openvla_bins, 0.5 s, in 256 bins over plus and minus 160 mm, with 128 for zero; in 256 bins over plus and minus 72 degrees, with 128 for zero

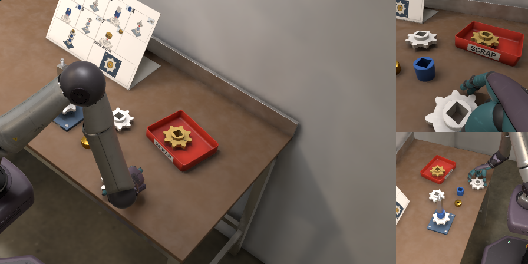R -242 154 1589, -52 30 80, 62 -50 60, 94, tips 15 -8 124, 24 101 125, 6 102 125, -10 40 66, -21 39 59. Camera 1320, 15 -67 -73

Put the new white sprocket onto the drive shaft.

128 128 128 128 128 128 220 128 131 128 128 122 128 128 121 128 128 128 128 128 128 128
